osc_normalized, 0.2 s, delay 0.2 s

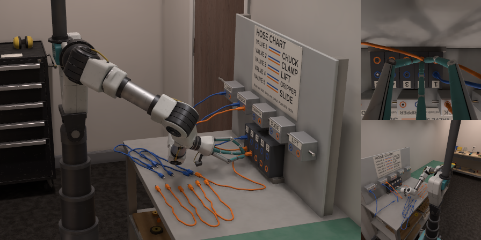R 667 -117 52, 94 -1 -34, 18 86 47, 7, tips 0 -8 199, 9 11 198, -4 5 198. Base. Camera -233 -2191 1025, 28 90 -34, 96 -29 1

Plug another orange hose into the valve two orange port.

[0.000, 0.000, 0.000, 0.000, 0.000, 0.000, 0.87, 0.000, 0.000, 0.000, 0.000, 0.000, 0.000, -0.027, -0.032, 0.015, 0.000, 0.000, 0.000]
